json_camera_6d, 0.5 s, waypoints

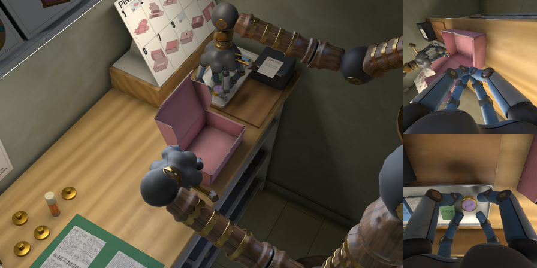R 60 -164 1622, -3 64 76, -97 16 -17, 54, tips 0 -37 179, 37 0 179, 0 37 179, -37 0 179. L -42 83 1298, 17 -11 98, 30 95 6, 0, tips 0 7 179, 9 -2 180, 0 -11 179, -10 -2 180. Base. Camera 1983, 4 -64 -77
{"right": {"position": [0.060, -0.164, 1.622], "rotation": [0.234, 0.749, -0.621, -0.972, 0.159, -0.175], "gripper": 0.054, "thumb": [0.000, -0.037, 0.179], "index": [0.037, 0.000, 0.179], "middle": [0.000, 0.037, 0.179], "ring": [-0.037, 0.000, 0.179]}, "left": {"position": [-0.042, 0.083, 1.298], "rotation": [0.938, -0.285, -0.197, 0.301, 0.952, 0.058], "gripper": 0.000, "thumb": [0.000, 0.007, 0.179], "index": [0.009, -0.002, 0.180], "middle": [0.000, -0.011, 0.179], "ring": [-0.010, -0.002, 0.180]}, "base": [0.000, 0.000, 0.000]}

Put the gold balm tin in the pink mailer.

{"right": {"position": [0.059, -0.154, 1.634], "rotation": [0.234, 0.749, -0.620, -0.972, 0.158, -0.175], "gripper": 0.054, "thumb": [0.000, -0.037, 0.179], "index": [0.038, 0.000, 0.179], "middle": [0.000, 0.037, 0.179], "ring": [-0.037, 0.000, 0.179]}, "left": {"position": [-0.042, 0.083, 1.298], "rotation": [0.938, -0.285, -0.196, 0.301, 0.952, 0.058], "gripper": 0.000, "thumb": [0.000, -0.017, 0.163], "index": [-0.028, 0.000, 0.153], "middle": [0.000, 0.023, 0.154], "ring": [0.027, 0.000, 0.153]}, "base": [0.000, 0.000, 0.000]}
